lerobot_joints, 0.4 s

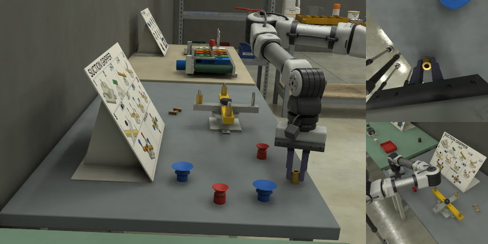R joints 7 94 -102 132 -95 78 30, 428 298 22, 0 0 -100, 100 9 0, 19. Torso joints 625. Base. Camera 352 1271 452, 34 -89 -31, -93 -36 3
{"j1.pos": 7.0, "j2.pos": 93.9, "j3.pos": -102.4, "j4.pos": 131.8, "j5.pos": -95.3, "j6.pos": 78.2, "j7.pos": 29.8, "grip.pos": 17, "t1.pos": 624.7, "forward.pos": 0.0, "left.pos": 0.0, "turn_left.pos": 0.0}

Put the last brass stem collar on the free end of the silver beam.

{"j1.pos": 7.2, "j2.pos": 94.7, "j3.pos": -101.0, "j4.pos": 132.2, "j5.pos": -93.8, "j6.pos": 78.7, "j7.pos": 29.7, "grip.pos": 0, "t1.pos": 624.8, "forward.pos": 0.2, "left.pos": 0.2, "turn_left.pos": 0.0}
